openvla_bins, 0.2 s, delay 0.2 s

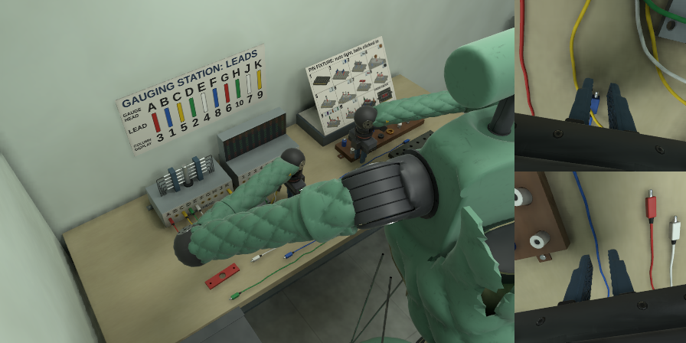R 413 -54 1776, 6 70 72, 54 58 -61, 22. L 136 105 1704, 5 69 72, -51 -60 62, 20. Base. Camera 1332, -5 -69 -72

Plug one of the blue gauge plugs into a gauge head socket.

128 128 128 128 128 128 51 132 127 130 128 128 128 46 128 128 128
